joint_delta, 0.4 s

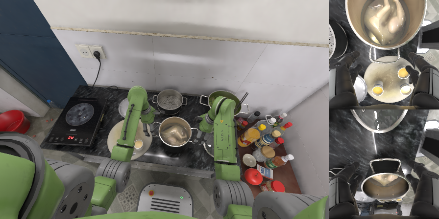R joints -2 -29 69 67 143 135 -42, 441 -131 905, 1 21 -98, -100 5 0, 111, tips 19 -64 147, 18 63 147, -18 63 147, -18 -63 147. L joints -5 -20 58 72 68 -142 62, 451 114 906, -1 -21 -98, -100 4 0, 111, tips 18 64 147, 18 -63 147, -18 -63 147, -18 63 147. Torso joints 761. Base. Camera 103 9 1596, 56 7 -83, 12 -99 0

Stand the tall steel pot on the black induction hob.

R501503482504512481511501t500500500i500500500m500500501r500500500 L499508473509478526473501i500500500m500500500r500500500 B500500500
